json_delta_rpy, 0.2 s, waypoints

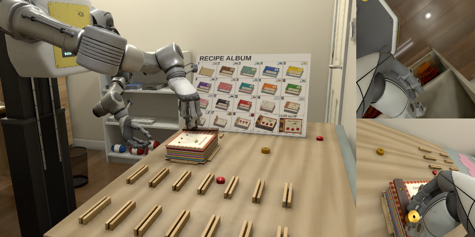R 576 -42 924, 0 0 -100, 70 -72 0, 18, tips 16 34 134, 27 68 135, 7 69 136, -11 47 60. L 275 232 752, 94 0 -34, 34 1 94, 14, tips 16 -36 134, 25 -66 136, 6 -66 135, -11 -67 131. Base. Camera 915 -982 1198, -36 90 -25, 93 37 -4

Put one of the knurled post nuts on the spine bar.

{"right": {"position": {"x": 0.2, "y": -1.3, "z": 0.5}, "rotation": {"roll": 0.2, "pitch": 0.2, "yaw": 25.6}, "grip": 0.19, "thumb": {"thumb_x": 0.2, "thumb_y": -0.2, "thumb_z": -0.2}, "index": {"index_x": -0.1, "index_y": 0.7, "index_z": -0.1}, "middle": {"middle_x": 0.0, "middle_y": 0.7, "middle_z": 0.0}, "ring": {"ring_x": 0.0, "ring_y": 0.0, "ring_z": -0.1}}, "left": {"position": {"x": 0.1, "y": -0.2, "z": 0.1}, "thumb": {"thumb_x": -0.1, "thumb_y": -0.1, "thumb_z": 0.0}, "middle": {"middle_x": 0.0, "middle_y": 0.1, "middle_z": -0.1}}, "base": {"forward": 0.1, "left": 0.0, "turn_left": 0.0}}
